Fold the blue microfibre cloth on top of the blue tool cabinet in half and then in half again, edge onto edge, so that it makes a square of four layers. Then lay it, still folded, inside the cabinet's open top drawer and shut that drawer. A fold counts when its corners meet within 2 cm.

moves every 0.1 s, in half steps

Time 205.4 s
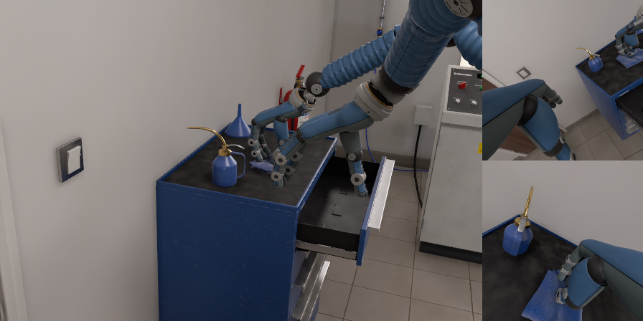C521 R524661671497600501413497549024t527550698i537599700m507600699r478601694e642538618 L548621532500600500594500467154t526517696i537333698m507332700r478331694e576500422

Rt501499500
R503502495
hold
hold
Ri500501500
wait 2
Rm499503502
Ri499501501
R503502495
hold
Ri500501500m500503501
Rt500500501
Ri501501500
hold
Rt500499500
Rm501503501
Rt500506500i500495500m500496500r500495500
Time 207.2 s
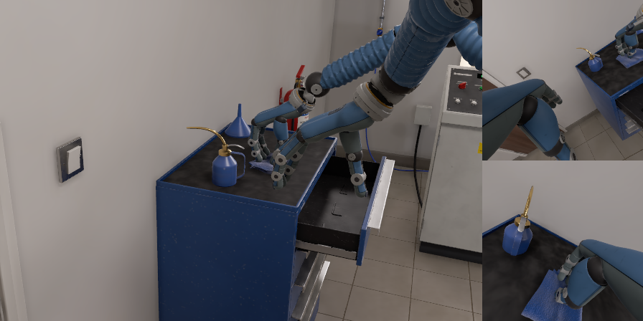C521 R524661671497600501413497549024t527550698i537600700m507600700r478601694e642539618 L548621532500600500594500467154t526517696i537333698m507332700r478331694e576500422

R503504495m500495500
Rt500506500i500494500m500495500r500495500
Rt500507499i500494499m500495500r500495500
Rt500507499i500494499m500495500r500495500
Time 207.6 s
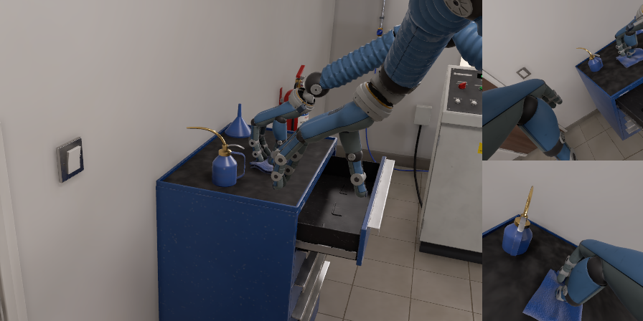C521 R523661672497600501413497549013t526556699i537594700m507594699r478595694e642539618 L548621532500600500594500467154t526517696i537333698m507332700r478331694e576500422

Ri500494500m500495500r500494500
Rt500506499m500495500r500494500
Rt500501500i500494500m500495500r500494500
Ri500493500m500494500r500494500
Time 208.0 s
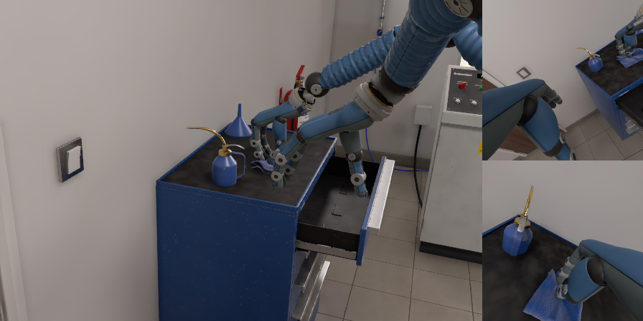C521 R523661672497600502413497549005t527558699i537589701m507589700r478587694e642539618 L548621532500600500594500467154t526517696i537333698m507332700r478331694e576500422

R505506494i500492499m500499499r500494499
R505506494t500504499i500496498m500499499r500495499
Rt501517495i499491496m501495498
R505504494t502529490i499485494m501492497
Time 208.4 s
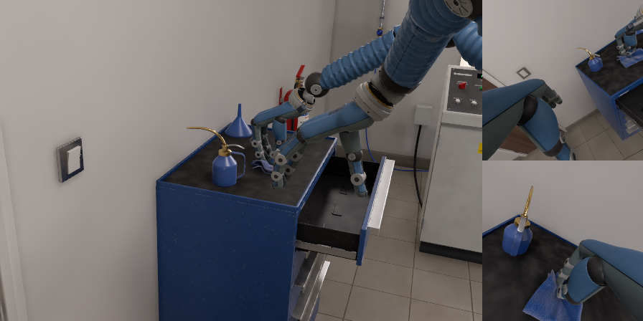C521 R523661672497600502413497549002t527559699i537585700m507587699r478582694e642539618 L548621532500600500594500467154t526517696i537333698m507332700r478331694e576500422

Rt504536486i499480492m501490496
hold
hold
hold
R504484495
